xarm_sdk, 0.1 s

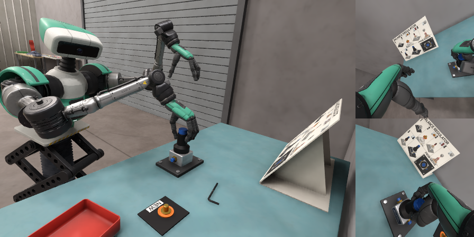R 674 -92 112, 0 0 -100, 99 15 0, 28, tips 10 25 123, 22 67 125, 5 71 125, -12 65 122, -27 67 109. L 597 118 296, 0 0 -100, -100 0 0, 96, tips 15 12 123, 21 -106 124, 4 -106 125, -13 -107 122, -28 -104 102. Camera 849 -761 399, -27 91 -31, 95 31 7
right.set_servo_cartesian([673.9, -92.2, 111.6, 179.8, 0.1, 98.9])
right.set_gripper_position(252)
right.move_thumb(10.0, 25.4, 123.4)
right.move_index(21.7, 66.8, 124.9)
right.move_middle(5.3, 70.9, 124.9)
right.move_ring(-12.5, 65.4, 121.8)
right.move_little(-27.5, 67.1, 109.3)
left.set_servo_cartesian([597.3, 118.2, 296.4, 180.0, 0.0, -90.0])
left.set_gripper_position(850)
left.move_thumb(15.1, 12.0, 123.1)
left.move_index(21.1, -105.7, 124.2)
left.move_middle(4.0, -106.2, 125.3)
left.move_ring(-12.5, -106.9, 121.5)
left.move_little(-28.1, -104.4, 102.2)

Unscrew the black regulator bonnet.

right.set_servo_cartesian([674.0, -95.1, 111.1, 179.9, 0.1, 108.3])
right.set_gripper_position(116)
right.move_thumb(14.9, 55.9, 112.4)
right.move_index(20.7, 52.7, 119.9)
right.move_middle(5.3, 59.0, 120.9)
right.move_ring(-12.5, 65.3, 121.8)
right.move_little(-27.1, 67.0, 109.3)
left.set_servo_cartesian([597.7, 118.0, 296.3, 180.0, 0.0, -90.0])
